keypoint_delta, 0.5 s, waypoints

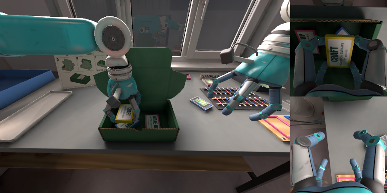R 229 165 199, -19 98 -1, 73 15 67, 83, tips 0 -47 123, 49 0 123, 0 50 123, -49 0 123. L -64 229 240, 0 100 -1, -70 0 -71, 78, tips 0 47 123, 42 0 123, 0 -44 123, -44 0 123. Base. Head 0 35. Camera 1042, 0 57 82, 100 0 0

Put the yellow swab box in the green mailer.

R562558598376335553294418498t500513499i483500499m500483499r517500499 L501526502511499509490499488t500494500i489499499m498512499r514499498 B500500500
